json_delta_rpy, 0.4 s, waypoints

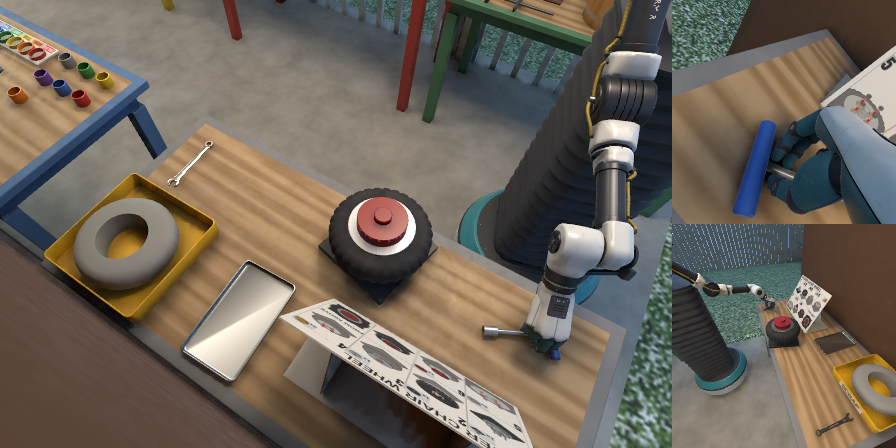R 621 -189 17, 0 0 -100, 100 5 0, 13, tips 15 32 124, 24 60 124, 6 60 125, -10 41 61, -22 40 55. Base. Camera 974 -519 887, -49 -15 -86, -28 96 -1

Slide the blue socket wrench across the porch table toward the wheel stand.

{"arm": {"position": {"x": -0.2, "y": -0.1, "z": -0.3}, "grip": 0.10, "thumb": {"thumb_x": 0.0, "thumb_y": 3.0, "thumb_z": 0.0}, "index": {"index_x": 0.1, "index_y": 0.1, "index_z": 0.6}, "middle": {"middle_x": 0.9, "middle_y": -0.5, "middle_z": -0.3}, "ring": {"ring_x": 0.0, "ring_y": -0.8, "ring_z": 4.9}, "little": {"little_x": 1.3, "little_y": -1.0, "little_z": 4.3}}, "base": {"forward": 0.0, "left": 0.2, "turn_left": 0.0}}
